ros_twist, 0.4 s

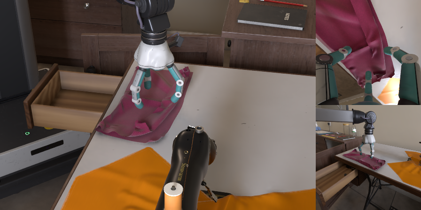R 989 64 803, 0 -1 -100, 96 -26 0, 86, tips 0 -53 147, 43 25 146, -43 25 147. Camera 1883 -503 1458, -71 46 -54, 54 84 0

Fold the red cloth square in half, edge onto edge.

twist: {linear: {x: 0.001, y: 0.001, z: -0.040}, angular: {x: 0.00, y: 0.00, z: 0.00}}
gripper: {position: 0.087}
thumb: {thumb_x: 0.000, thumb_y: 0.007, thumb_z: 0.000}
index: {index_x: 0.000, index_y: 0.000, index_z: 0.000}
middle: {middle_x: 0.000, middle_y: 0.000, middle_z: 0.000}
